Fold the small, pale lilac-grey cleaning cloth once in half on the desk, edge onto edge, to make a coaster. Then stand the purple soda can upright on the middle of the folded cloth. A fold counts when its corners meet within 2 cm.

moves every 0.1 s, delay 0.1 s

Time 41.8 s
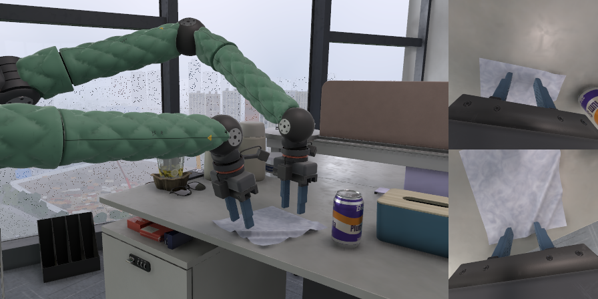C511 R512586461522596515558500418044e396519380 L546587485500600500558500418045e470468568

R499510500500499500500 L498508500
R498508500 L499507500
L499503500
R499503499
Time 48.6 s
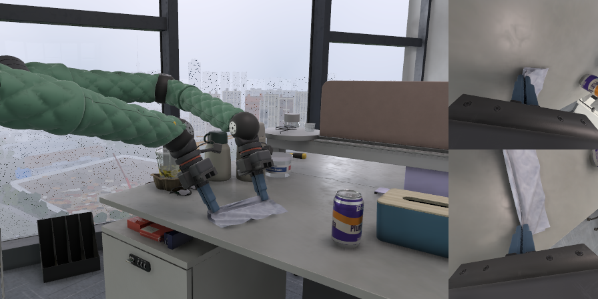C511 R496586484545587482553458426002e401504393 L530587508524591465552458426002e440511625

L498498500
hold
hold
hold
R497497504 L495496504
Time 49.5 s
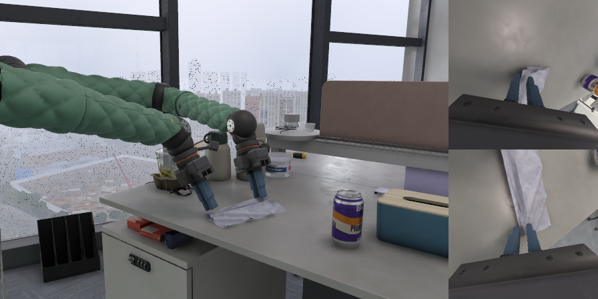C511 R493585487545588483553458426015e401504394 L528585511524591466553458426015e435521628

R483464489509500506500e493492478 L504459488507501505500
R481461481510500508519 L509454483509500506511e535419467
R477464476509500510500 L511454480510500507500e535418458
R472468475507501511517 L513458478509499507511e531425454
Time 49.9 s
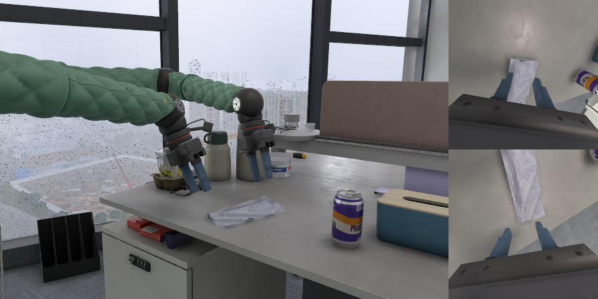C511 R486571483537592493555472422057e397499382 L530570507518595475555469422044e444501621

R466475470504501512500 L517464472507498506500e532429443
R463480466501501513516 L521471466506497505509e532437436
R462482464501501513500 L523480460505496504500e531453433
R463484466501501513513 L524487458504494503509
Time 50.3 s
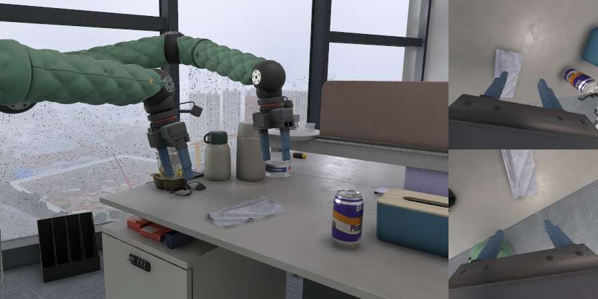C511 R471559469519598499558488419091e387495364 L539554493509599488560485422064e458467593

R465486468500501512500 L526492457503494502500
R470488474500501510506 L526494456502494502508
R477490481500501508500 L526496456502494502500
R486493489500500505500 L526495457503494502509
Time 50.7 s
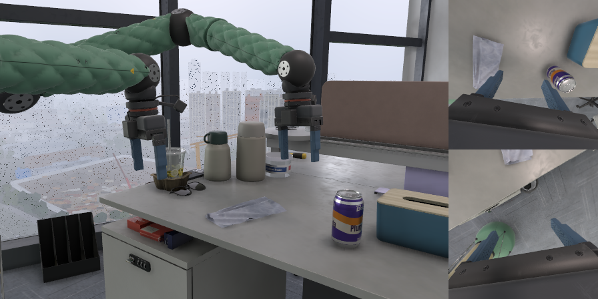C511 R458554457504600500558498419110e381494354 L550551474505600493567491427081e467459567

R493496495500500503500 L527494456503494502500
L525495458503494502507
R498499500 L523496460502494502500
L519495467502495501503
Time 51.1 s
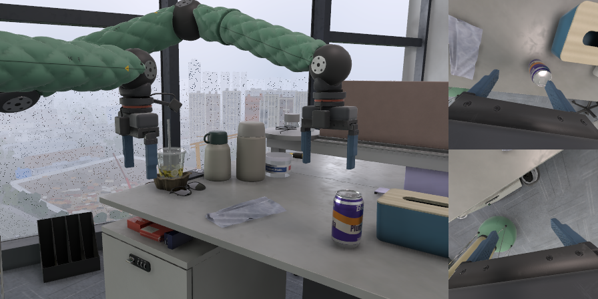C511 R455553455500600500558500418110e380494353 L561550457502600498573497432097e473459546

L513495476501497501500
L507496486501498500500
L502497495
hold
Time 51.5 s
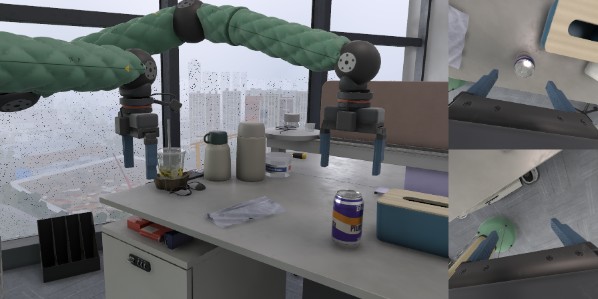C511 R455553455500600500558500419110e380494353 L568549445500600500577500436100e475462529

hold
hold
hold
hold
R499499501 L499498502
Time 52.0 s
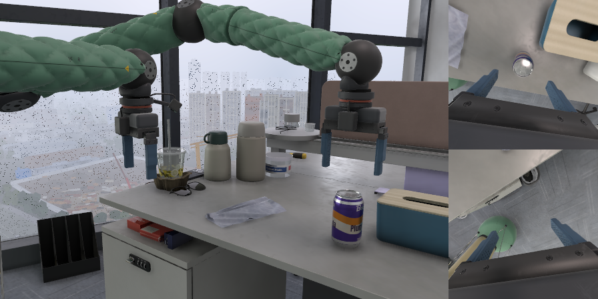C511 R455553455500600500558500418110e380494353 L568549445500600500577500436100e475462529

hold
R499499501
hold
L498498500
hold
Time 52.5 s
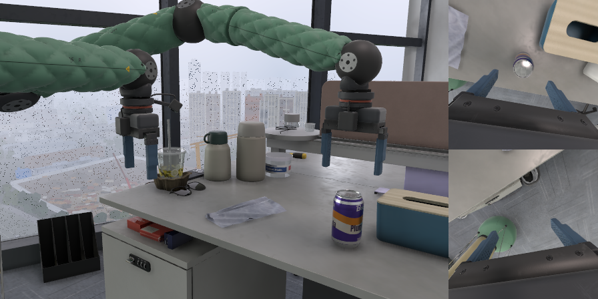C511 R455554455500600500558500419110e381495353 L568549446500600500577500436100e475462530

L499504501
L499511501
L499520501
L499527501
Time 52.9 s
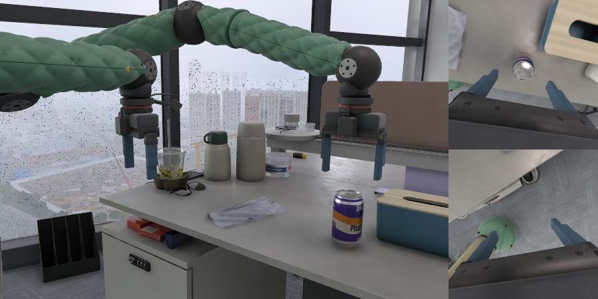C511 R455554455500600500558500418110e381495353 L568555446500600500577500436100e476464529

L498532501
L498534501500501500497e506520481
L498530500e504513475
L498526499e502509471
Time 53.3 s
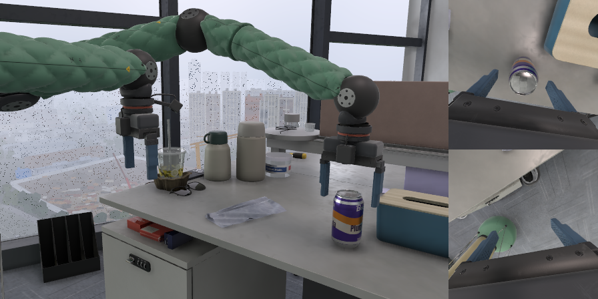C511 R456554455500600500558500418110e381495353 L568568447500600500576500436100e478468528

L498519499500500499491e502509473
L499514500e502510476
L499506501e503511482
L499501501
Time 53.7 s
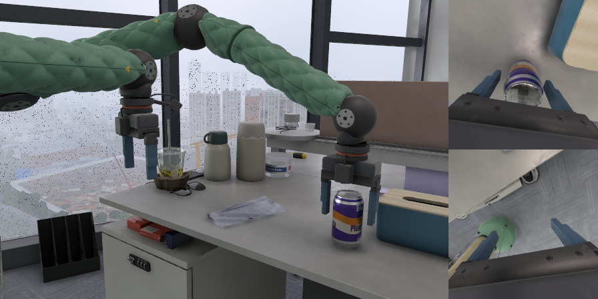C511 R455553455500600500558500419110e381495353 L568577446500600500576500436089e477467520

hold
hold
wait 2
L498497499
hold
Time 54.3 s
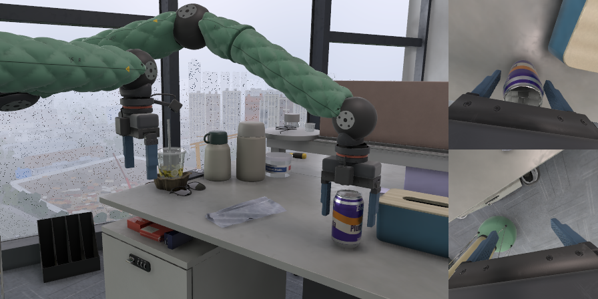C511 R455554455500600500558500418110e381494353 L568577446500600500576500436089e477467520

L498497499
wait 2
L498498500
L498498500500500500460
L498498500500500500460
L499498500500500500460
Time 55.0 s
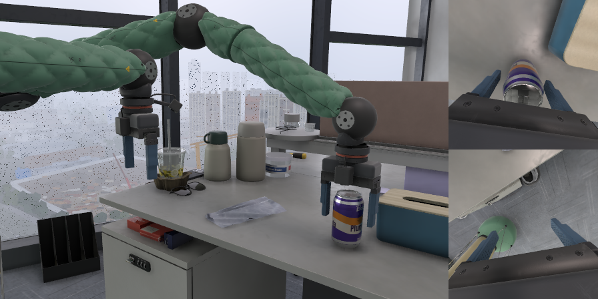C511 R455554455500600500558500419110e381494353 L568577446500600500576500436079e477467519

L499497500500500500460
L498497500500500500460
L498497500500500500490
L498494501500500500490
L496488502500500500490e503512501
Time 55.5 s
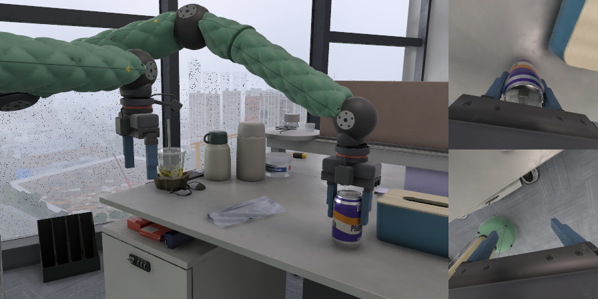C511 R455554455500600500558500419110e381494353 L568577446500600500576500436061e477467520

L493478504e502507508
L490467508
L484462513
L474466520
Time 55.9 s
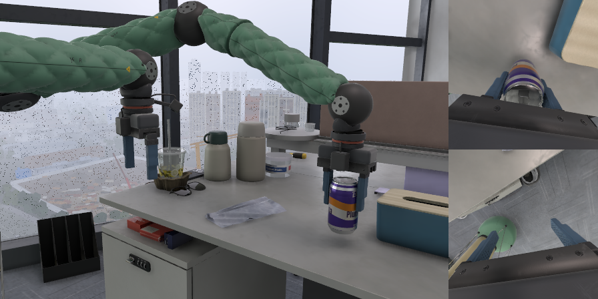C511 R456554455500600500558500419110e381494353 L565568448500600500576500435061e476464526

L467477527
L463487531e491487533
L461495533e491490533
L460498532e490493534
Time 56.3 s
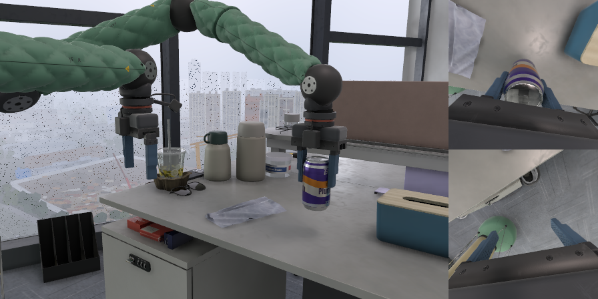C511 R455553455500600500558500418110e380495353 L549560462500600500576499436051e469451547

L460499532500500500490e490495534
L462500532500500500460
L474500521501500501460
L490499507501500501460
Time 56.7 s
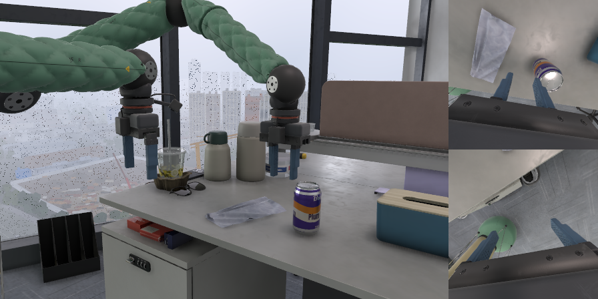C511 R455553455500600500558500418110e380495353 L535561474501600499576499435021e463447563

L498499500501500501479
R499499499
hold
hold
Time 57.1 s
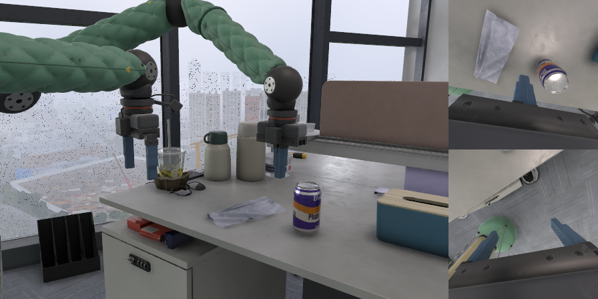C511 R456554455500600500558500419110e381495353 L535561474500600500576500435000e463447563

L499496500500500500540
L501494498500500500540
R499499500 L503492496500500500540
R499499500 L504490495500500500540
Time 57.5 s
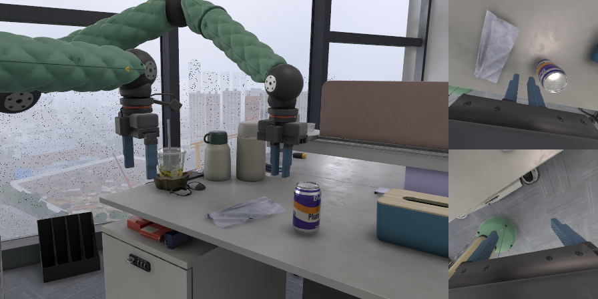C511 R455554455500600500558500418110e380495353 L536559473499600500576500435040e464447562

L506490495500500500540
L509491492500500499540
L519494484500500499525
L529498476
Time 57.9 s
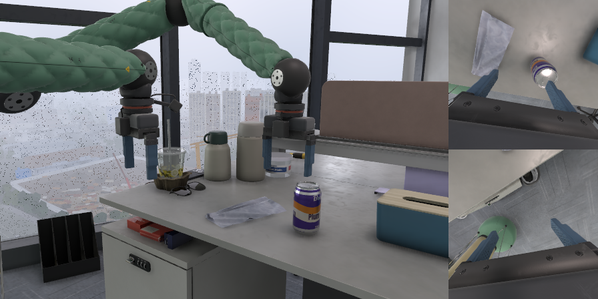C511 R455554455500600500558500418110e380495353 L540557470500600500576500435105e464447560

L524514479
R499499499 L512530489500499500497e516522470
L504537497
R498498501 L500534500
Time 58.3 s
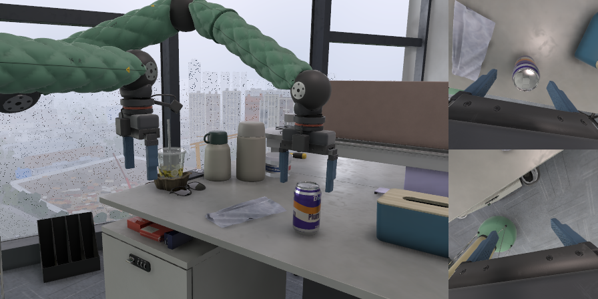C511 R456554455500600500558500419110e381495353 L549566463499600500577501436103e470452548

R498498501 L498526501500500499488
L498518500
L498508499
hold
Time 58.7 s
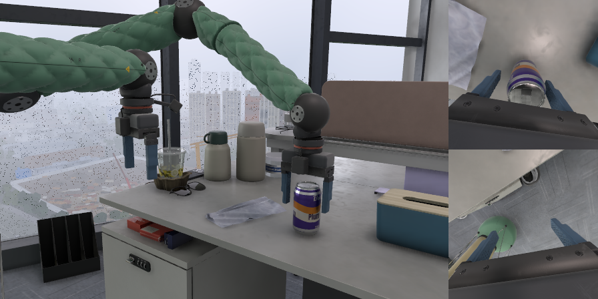C511 R455554455500600500558500418110e380495353 L549577463500600500577500436089e473458545

hold
hold
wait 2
L499498501
hold
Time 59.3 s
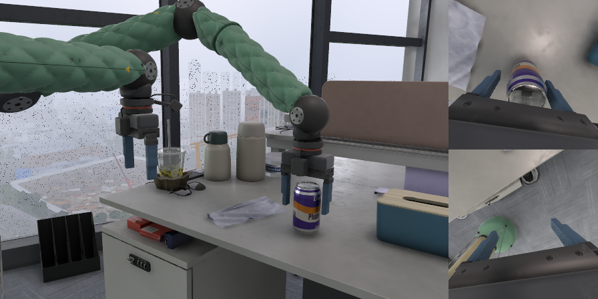C511 R455554455500600500558500418110e381495353 L549577463500600500577500436089e473458545

L499498501
hold
hold
L499497500500500500460
L499497500500500500460
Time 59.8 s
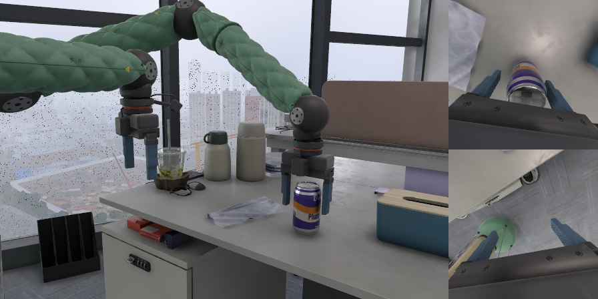C511 R455554455500600500558500419110e381495353 L549577463500600500577500436088e473458545

L499498500500500500460
L498498500500500500460
L498498500500500499490
L498498500500500500490
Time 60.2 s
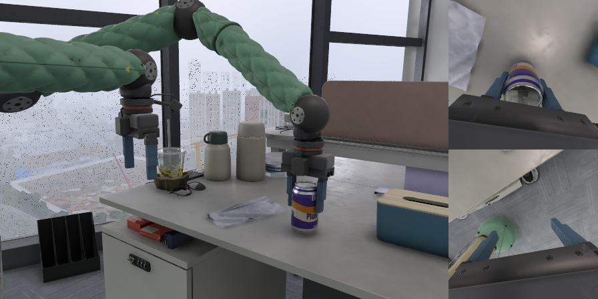C511 R455554455500600500558500418110e381495353 L549577463500600500577500436061e473458545

L498497501500500500490
L497491502
L494482504
L487470509e495491508
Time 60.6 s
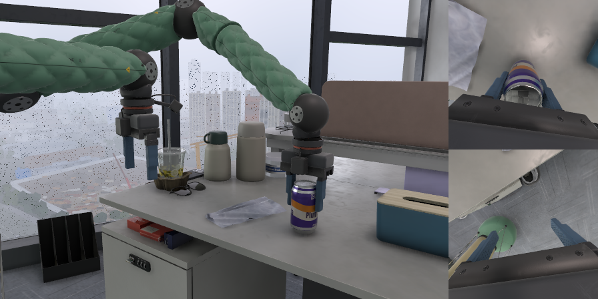C511 R456554455500600500558500419110e381495353 L548574464500600500577500436061e472456547

L480464516e491486517
L471470523e488488527
L464482530e487492533
L461492533e487497536
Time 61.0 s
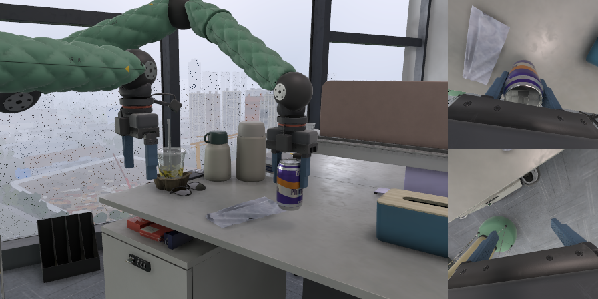C511 R455554455500600500558500418110e380495353 L537564474501600500577499436061e464448562

L460497534e487500536
L462503531e488503533
L466505528e490505527
L474505521e495506517
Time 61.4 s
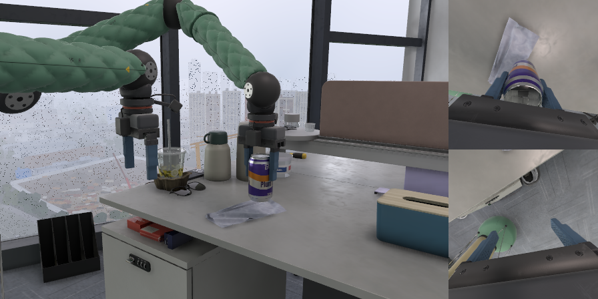C511 R455554455500600500558500418110e380495353 L522565487501600500577499436061e457447579

L482504514e498506510
L490501507e502505501
Le505505496
hold
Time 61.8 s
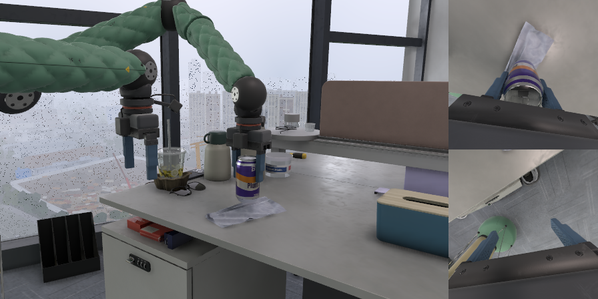C511 R455554455500600500558500419110e380495353 L517567491500600500577500436061e455448583

hold
L498504501
L498511501
L499514500
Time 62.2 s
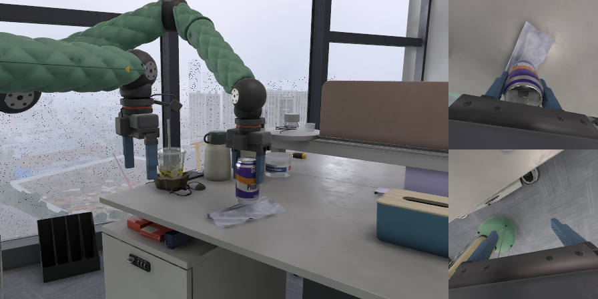C511 R455554455500600500558500419110e380495353 L517570491500600500577500436061e456449583

L499513500
L499511500e510508489
L498509500e509507489
L498503500e507506491
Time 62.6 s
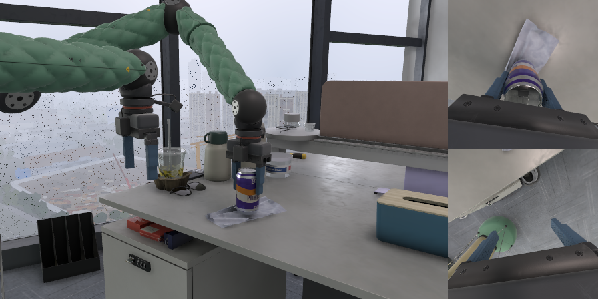C511 R455554455500600500558500418110e380495353 L517576491500600500577500436061e458451580

Le505505495
hold
hold
hold
hold
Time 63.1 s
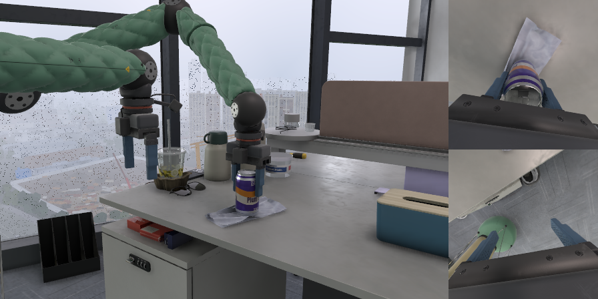C511 R455554455500600500558500418110e380495353 L517577491500600500577500436061e458451581

L499499500500500500534
hold
hold
hold
L498498500
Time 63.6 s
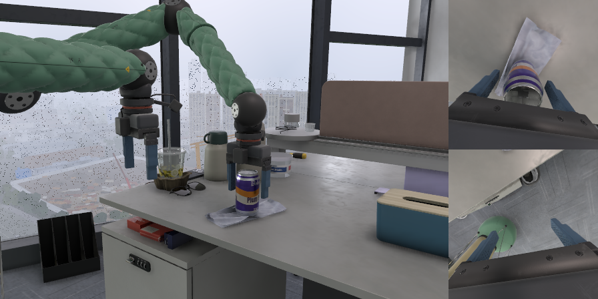C511 R455554455500600500558500418110e380495353 L517577491500600500577500436095e458451580

hold
L498493500
L499486500
L499476500
L498466500e495492502
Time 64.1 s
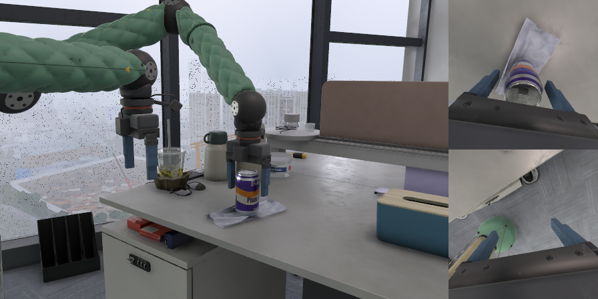C511 R455554455500600500558500419110e380495353 L517573491500600500577500436095e457450582

L500457500e493489502
L504452500e493489501
L512456500500500500511e498493496
L522466499
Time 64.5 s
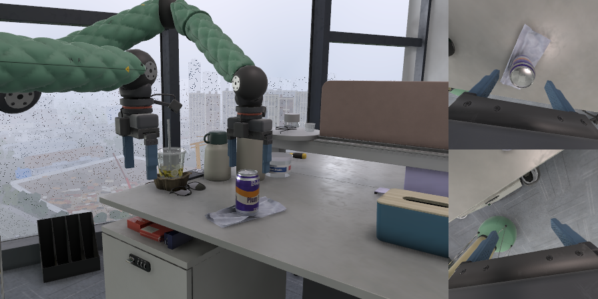C511 R455554455500600500558500418110e380495353 L519555491500600500577500436095e452444585

L527477499500500500514
L522485499
L512491499
L504494500
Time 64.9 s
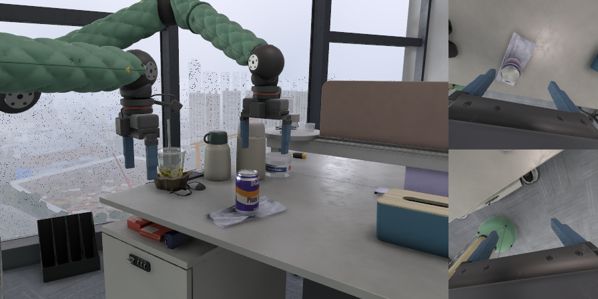C511 R456554455500600500558500419110e381495353 L528548491500600500577500436110e453444583

hold
L498498500
hold
hold
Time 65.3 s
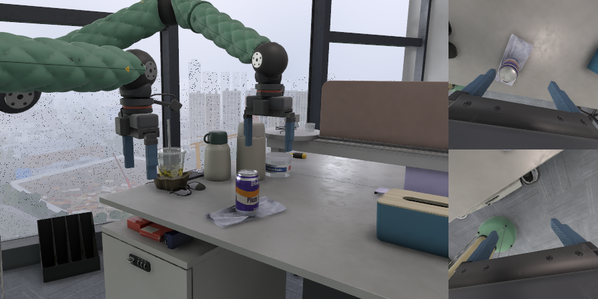C511 R455554455500600500558500419110e380495353 L530547491500600500577500436110e453444582

hold
L499498500
hold
L498498500
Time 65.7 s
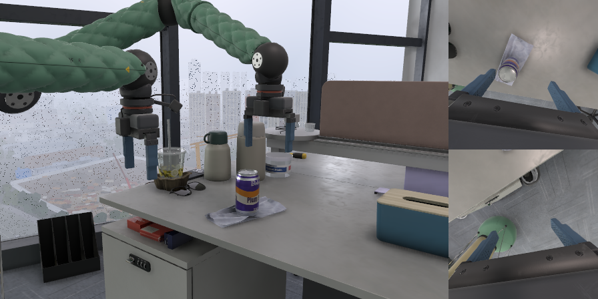C511 R455554455500600500558500418110e380495353 L530547491500600500577500436110e453444582

hold
hold
hold
hold
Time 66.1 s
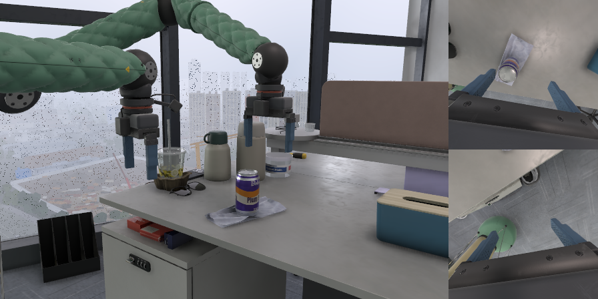C511 R455554455500600500558500419110e380495353 L530547491500600500577500436110e453444582

done
